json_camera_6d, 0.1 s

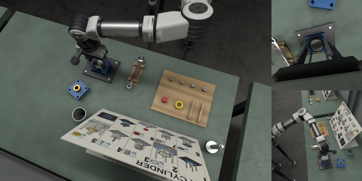R -168 -130 774, 5 33 94, -93 -32 16, 68. Base. Camera 747, -5 -33 -94
{"arm": {"position": [-0.168, -0.130, 0.774], "rotation": [-0.353, 0.890, -0.289, -0.934, -0.317, 0.164], "gripper": 0.068}, "base": [0.000, 0.000, 0.000]}

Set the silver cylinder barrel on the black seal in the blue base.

{"arm": {"position": [-0.168, -0.130, 0.774], "rotation": [-0.353, 0.890, -0.289, -0.934, -0.317, 0.164], "gripper": 0.075}, "base": [0.000, 0.000, 0.000]}
